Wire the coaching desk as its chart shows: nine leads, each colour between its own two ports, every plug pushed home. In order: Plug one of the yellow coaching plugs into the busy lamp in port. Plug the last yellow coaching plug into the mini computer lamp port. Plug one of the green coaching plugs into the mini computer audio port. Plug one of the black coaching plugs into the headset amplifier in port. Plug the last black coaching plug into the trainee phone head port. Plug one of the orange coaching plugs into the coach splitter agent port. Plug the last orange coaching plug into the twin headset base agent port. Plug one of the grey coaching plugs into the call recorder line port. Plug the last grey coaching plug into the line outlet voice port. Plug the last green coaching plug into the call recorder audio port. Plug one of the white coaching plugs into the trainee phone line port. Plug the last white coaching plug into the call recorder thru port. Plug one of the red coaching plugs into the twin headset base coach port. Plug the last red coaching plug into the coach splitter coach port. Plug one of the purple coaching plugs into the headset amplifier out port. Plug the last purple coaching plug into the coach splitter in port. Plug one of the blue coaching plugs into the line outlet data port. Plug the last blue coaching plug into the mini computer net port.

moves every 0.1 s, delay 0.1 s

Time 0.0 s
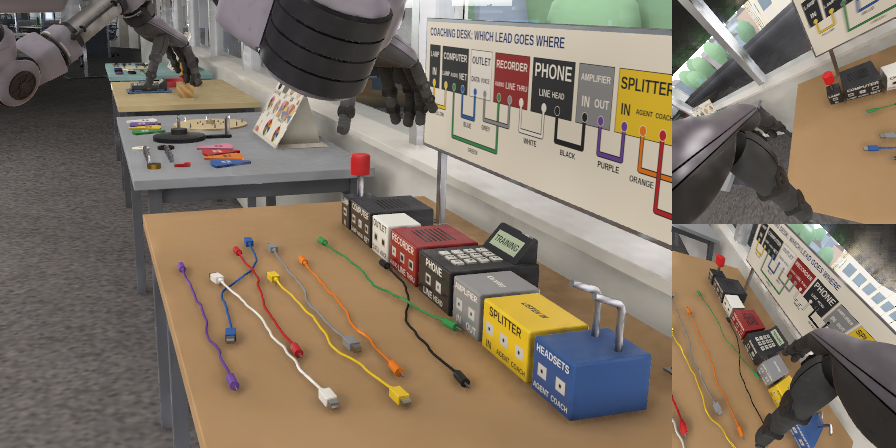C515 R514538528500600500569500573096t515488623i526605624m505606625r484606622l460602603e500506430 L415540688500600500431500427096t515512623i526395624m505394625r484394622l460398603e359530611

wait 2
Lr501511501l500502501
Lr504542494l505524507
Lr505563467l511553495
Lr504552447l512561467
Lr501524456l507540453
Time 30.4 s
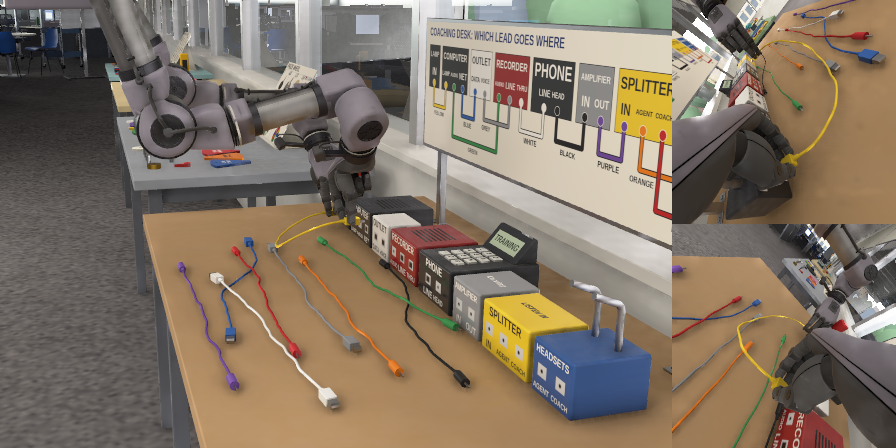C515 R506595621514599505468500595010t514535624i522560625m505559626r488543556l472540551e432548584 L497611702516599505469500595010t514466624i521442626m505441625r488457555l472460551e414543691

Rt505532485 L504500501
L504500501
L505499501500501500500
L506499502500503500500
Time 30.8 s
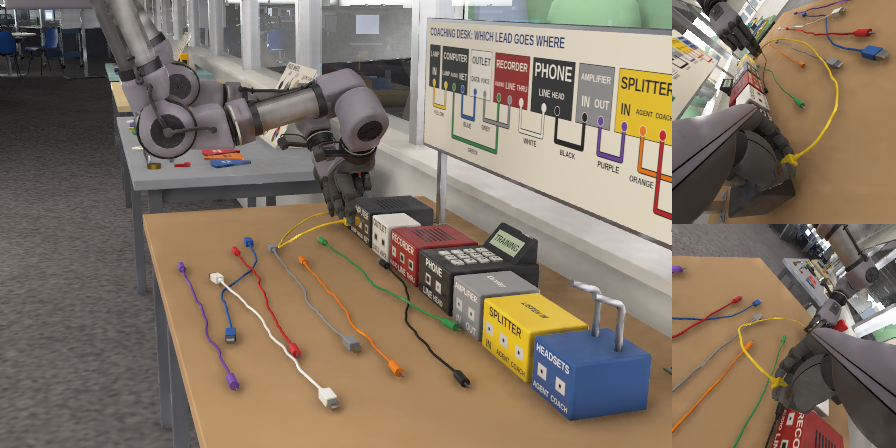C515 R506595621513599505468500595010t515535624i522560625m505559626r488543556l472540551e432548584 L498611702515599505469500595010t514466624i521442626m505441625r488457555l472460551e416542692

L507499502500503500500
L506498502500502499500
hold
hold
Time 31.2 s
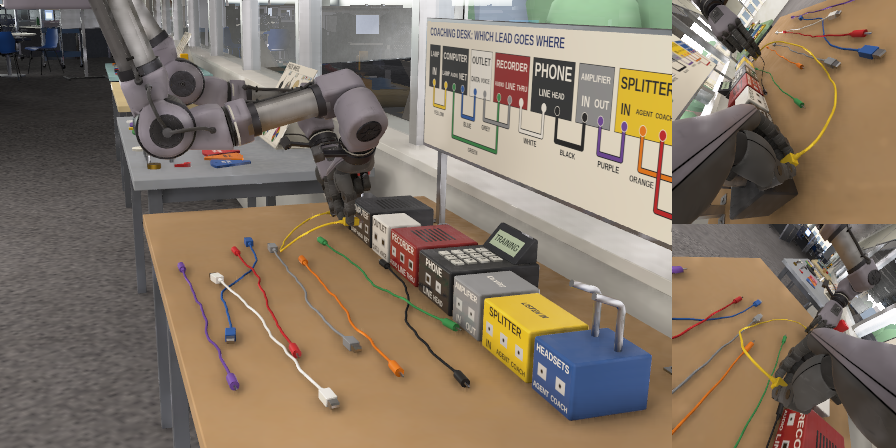C515 R506595620513599505468500595010t515535624i522560625m505559626r488543556l472540551e432548584 L499611702516599504473500596010t514467625i521442626m505442625r488457555l472460551e419541693

hold
L506499502501501496500
L507500502502502493500
L507500502502501494500
hold
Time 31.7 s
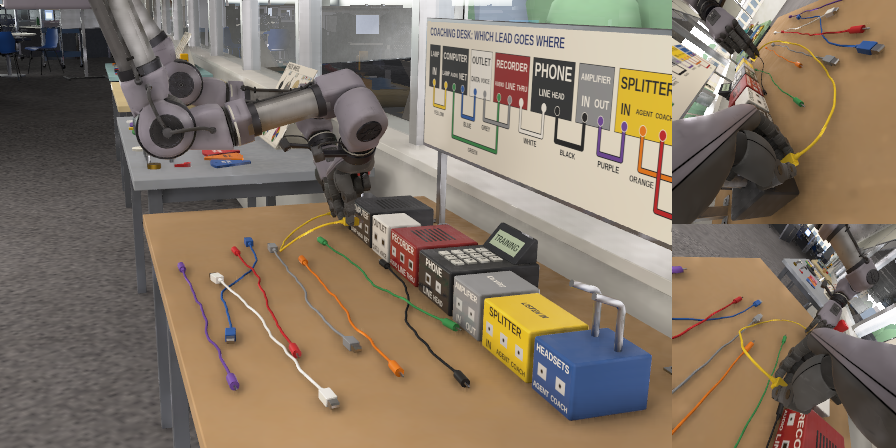C515 R506595620513599505468500595010t515535624i522560625m505559626r488543556l472540551e432548584 L499612702520598505474500597010t515467625i521442626m505442625r488457555l472460551e418541693

hold
L504498501500498500500
L501498500500495501500t502472489i499516494m500511495
Lt500490497i500505498m500504498
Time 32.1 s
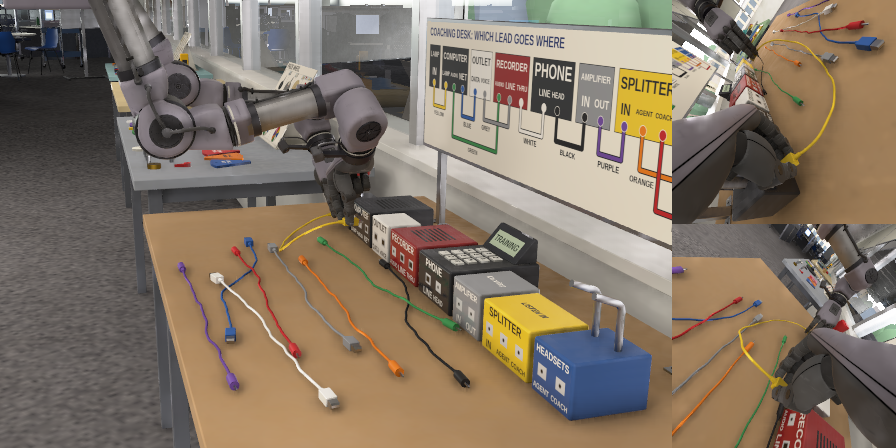C515 R506595620513599505468500595010t515535624i522560625m505559626r488543556l472540551e432548584 L499612702521598506474500596010t515467625i521442626m505442625r488457555l472460551e417542692

Lt501500500i500499500m500500499
Lt501501500m500499500
Li500499500
Lt500501500
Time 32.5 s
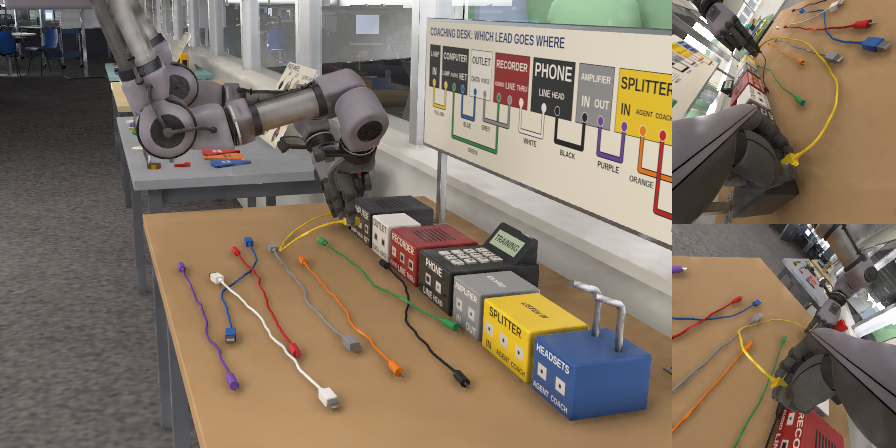C515 R506595620513599505468500595010t515535624i522560625m505559626r488543556l472540551e432548584 L499612702520598507470500596014t516469625i522440626m505440625r488457555l472460551e416543692

Lt500502500i500497500m500498500
Lt500505499i501493499m500494499r500501503l500501502
Lt500503499i501495499m500493499r500501505l500501504
Lt500501500m500497500r500501506l500501504
L499501500500500499500r500501505l500501505
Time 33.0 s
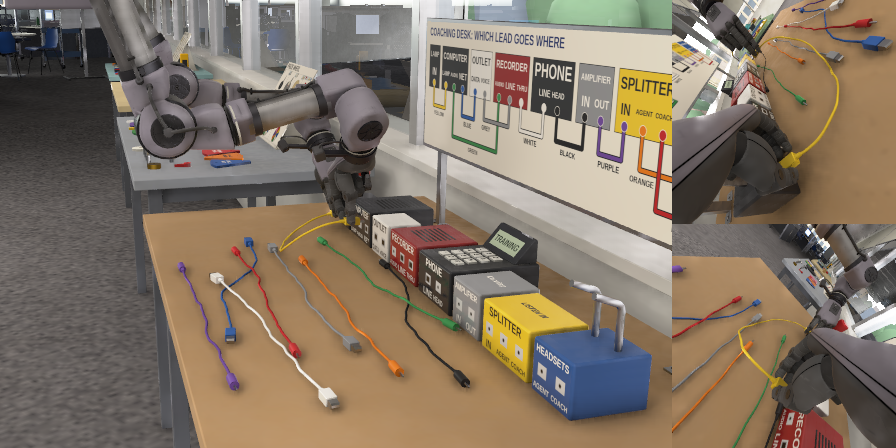C515 R506595621513599505468500595010t515535624i522560625m505559626r488543556l472540551e432548584 L500611702520598507470500596024t516473624i522434625m505434625r488458559l473461553e416543692

L497503500502502493500t499499500i500501500r500501505l500501505
L496504499503504489500r500501504
L495504499502503492500t500499500r500501503
L499501500501501496500l500500501
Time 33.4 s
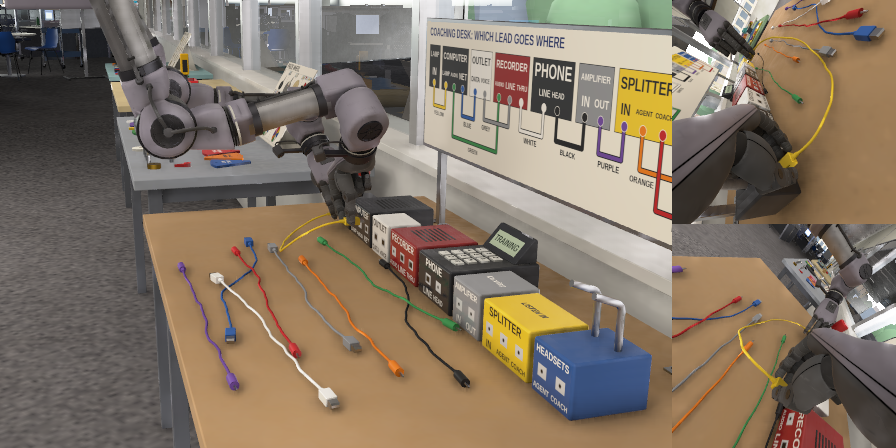C515 R506595620513599505468500595010t515535624i522560625m505559626r488543556l472540551e432548584 L499613702531595509474500597022t515472624i522435625m505435625r489460565l473462559e410545691

hold
Lt500498500i500501500m500502500
Lt500495500i500505500m500505500
Lt500494500
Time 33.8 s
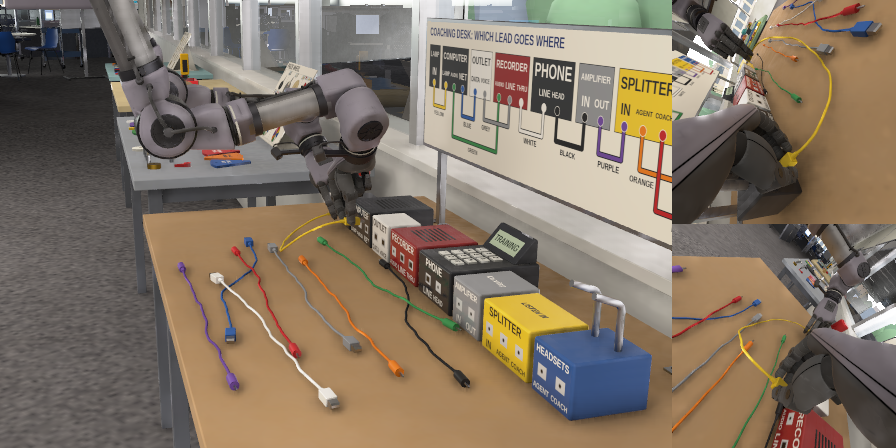C515 R506595620513599505468500595010t515535624i522560625m505559626r488543556l472540551e432548584 L499613702532594509474500597020t515470625i522436625m505436625r489460566l473462559e410545691

Lt500495500i500505500m500505500
Lt500499500i500501500m500505500
Lt500493498i500503499m500503499
Lt502480493i499509497m500508496r500500498l500500498
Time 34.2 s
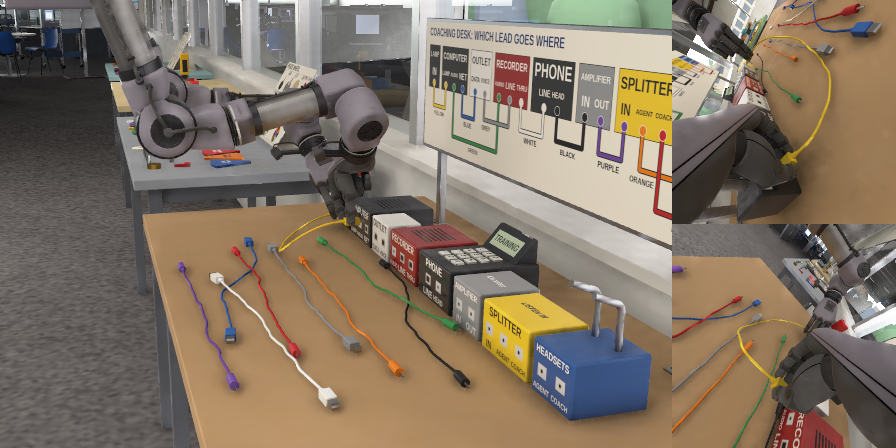C515 R506595620513599505468500595010t515535624i522560625m505559626r488543556l472540551e432548584 L499613702532594509474500597013t515468625i522439626m505440626r489460566l473462559e410545691

Lt503468486i499515494m500513493r500500497
Lt504466484i499517493m500515492l500500497
L502499501500502500500i499518493m500516492r500500497
L505497502500504500500r500500497l500500498
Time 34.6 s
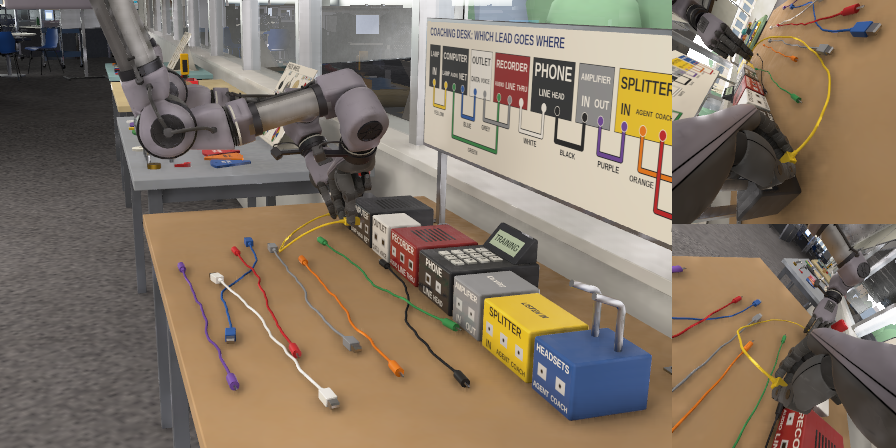C515 R506595621513599505468500595010t515535624i522560625m505559626r488543556l472540551e432548584 L499613702532594509474500597010t515465624i522440625m505441625r489460563l473462557e410545691

L507496503500505500500l500500498
L509495503500505500500r500500497l500500498
L510495504501504499500
L511495504501503498500r500499497l500499498
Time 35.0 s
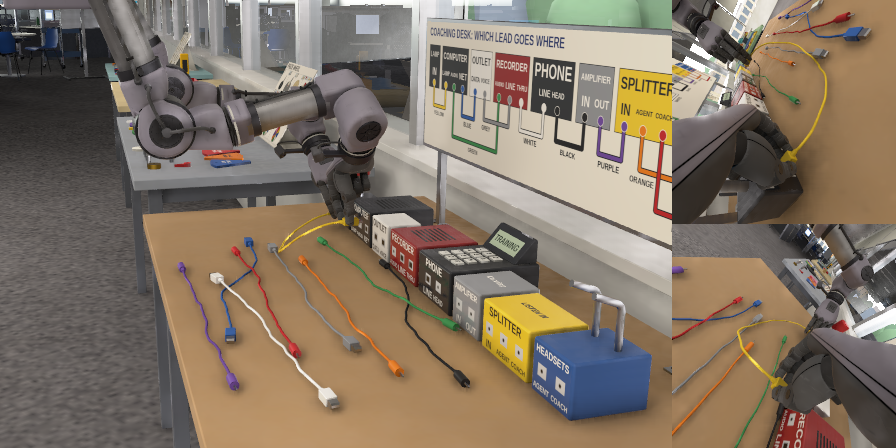C515 R506595620513599505468500595010t515535624i522560625m505559626r488543556l472540551e432548584 L499612703531595506481500598009t517464624i522439626m505441625r489460559l473462555e413544692

L511495504
L511495504500501499500t501469486i498520492r500499498l500499498
hold
L510495504501500498500
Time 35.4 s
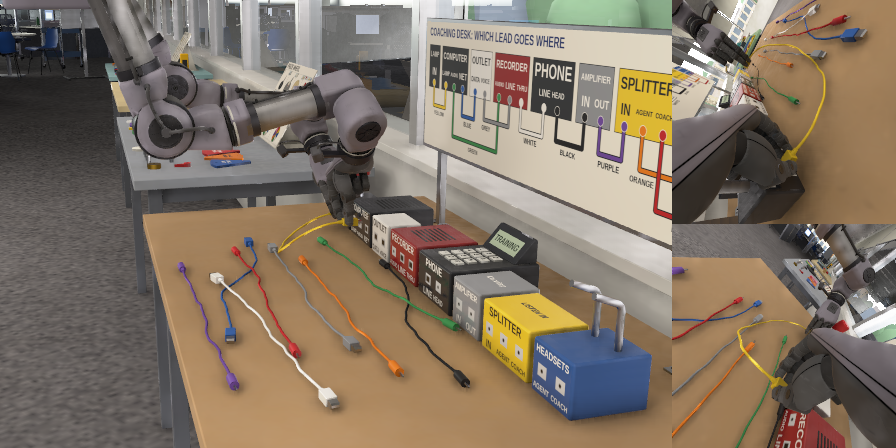C515 R505595620513599505468500595010t515535624i522560625m505559626r488543556l472540551e432548584 L500612703531595505484500599009t518464624i522438626m505441625r488459557l473461552e415543693

L504498501501496498500t500469486r500498499l500499499
L500500499501493498500t500476490i499515494m500512494r500499499
L500501499500494499500t500491497i500505498m500504498r500500501
Lt502500500i500499500m500499500r500501501l500501501
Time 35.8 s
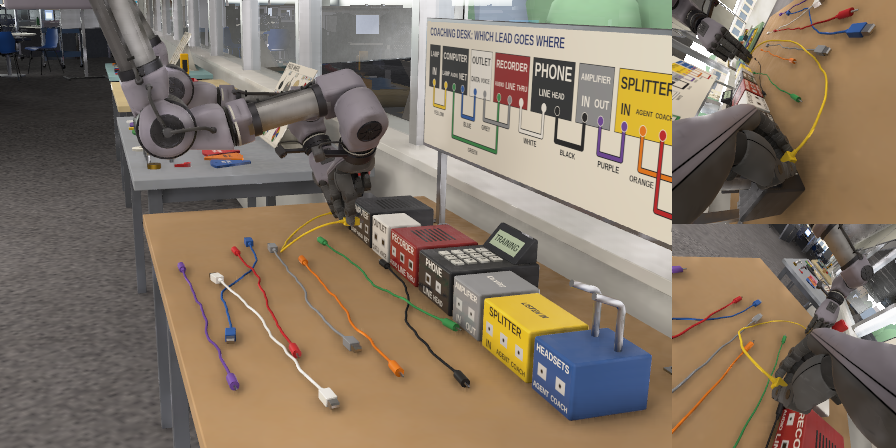C515 R506595621513599505468500595010t515535624i522560625m505559626r488543556l472540551e432548584 L500612703532594508478500597010t515465624i522439625m505441625r488457556l472460551e413544692

Li500498501
Lt502500500
Li500499500m500500499
Lt500502499i500497499m500497499
Lt499507499i501494499m500493499r500501503l500500502
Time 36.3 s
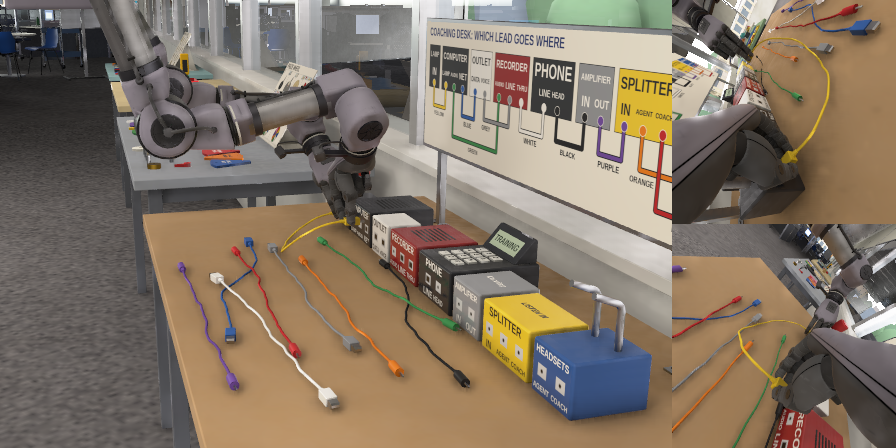C515 R506595621513599505468500595010t515535624i522560625m505559626r488543556l472540551e432548584 L500612703532594508477500597014t517467625i522437626m505439625r488458557l473461552e412544692

Lt498507499i500495500m500494500r500501505l500501504
Lt498505500i500498500r500502506l500501505
Lm500500501r500501506l500501505
Lt499500501i500501500
